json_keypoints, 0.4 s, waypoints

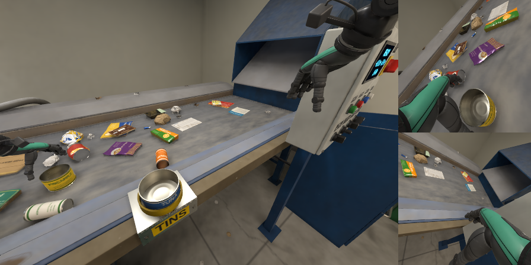R 536 -263 390, 0 0 -100, 100 0 0, 96, tips 15 -12 123, 21 106 124, 4 106 125, -13 107 122, -28 104 102. L 526 656 110, 0 -1 -100, -100 -9 0, 96, tips 15 24 116, 21 -117 117, 4 -118 118, -13 -119 115, -28 -114 95. Base. Camera 145 6 502, 87 6 -50, 6 -100 -1
{"right": {"points": [536.1, -262.9, 509.9, 478.1, -262.9, 390.0, 594.1, -262.9, 389.9], "thumb": [14.9, -12.0, 123.1], "index": [21.1, 105.6, 124.2], "middle": [3.9, 106.2, 125.3], "ring": [-12.5, 106.7, 121.6], "little": [-28.2, 104.4, 102.2]}, "left": {"points": [525.7, 656.2, 229.9, 468.0, 650.3, 109.9, 583.5, 660.8, 109.9], "thumb": [15.3, 23.7, 116.1], "index": [21.3, -117.2, 116.9], "middle": [3.9, -118.1, 118.1], "ring": [-12.5, -118.5, 114.8], "little": [-28.0, -113.8, 95.3]}, "base": [0.0, 0.0, 0.000]}

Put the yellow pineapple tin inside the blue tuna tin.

{"right": {"points": [535.7, -263.1, 509.1, 477.7, -263.2, 389.1, 593.7, -263.2, 389.1]}, "left": {"points": [526.3, 655.1, 226.9, 469.0, 649.8, 106.7, 584.5, 660.5, 107.1], "thumb": [14.6, 24.4, 116.0], "index": [21.3, -116.9, 117.3], "middle": [3.9, -118.1, 118.2], "ring": [-12.5, -118.0, 115.4], "little": [-28.4, -115.1, 93.6]}, "base": [-0.1, 0.2, -0.001]}
